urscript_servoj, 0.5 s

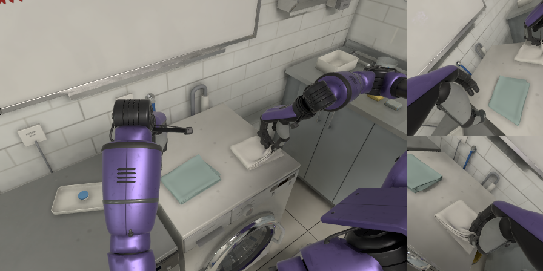R joints 78 19 -78 119 47 -103 85, 613 5 39, -11 -2 -99, 99 8 -11, 3, tips 29 73 212, 40 104 217, 11 103 215, -17 72 101, -37 72 92. L joints 47 57 -15 111 74 -90 2, 720 499 173, 0 1 -100, -87 50 1, 69, tips 26 -35 217, 42 -130 219, 11 -130 219, -17 -70 115, -38 -69 104. Torso joints 405. Camera 60 766 898, 61 -43 -67, -57 -82 1
servoj([1.3547, 0.3274, -1.3631, 2.0807, 0.8170, -1.7959, 1.4850]) # right
rq_move(250) # right
set_thumb([0.029, 0.073, 0.212]) # right
set_index([0.040, 0.104, 0.217]) # right
set_middle([0.011, 0.103, 0.215]) # right
set_ring([-0.017, 0.072, 0.101]) # right
set_little([-0.037, 0.072, 0.092]) # right
servoj([0.8119, 0.9967, -0.2598, 1.9388, 1.2846, -1.5680, 0.0323]) # left
rq_move(150) # left
set_thumb([0.026, -0.035, 0.217]) # left
set_index([0.042, -0.130, 0.219]) # left
set_middle([0.011, -0.130, 0.219]) # left
set_ring([-0.017, -0.070, 0.115]) # left
set_little([-0.038, -0.069, 0.104]) # left
set_torso([0.405])

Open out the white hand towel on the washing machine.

servoj([1.3540, 0.3300, -1.3590, 2.0779, 0.8211, -1.7914, 1.4817]) # right
rq_move(233) # right
set_thumb([0.027, 0.063, 0.216]) # right
set_index([0.041, 0.105, 0.219]) # right
set_middle([0.011, 0.106, 0.218]) # right
set_ring([-0.018, 0.075, 0.098]) # right
set_little([-0.038, 0.073, 0.090]) # right
servoj([0.8136, 0.9958, -0.2609, 1.9367, 1.2852, -1.5694, 0.0315]) # left
set_thumb([0.026, -0.034, 0.217]) # left
set_index([0.041, -0.130, 0.219]) # left
set_ring([-0.017, -0.071, 0.115]) # left
set_little([-0.037, -0.069, 0.104]) # left
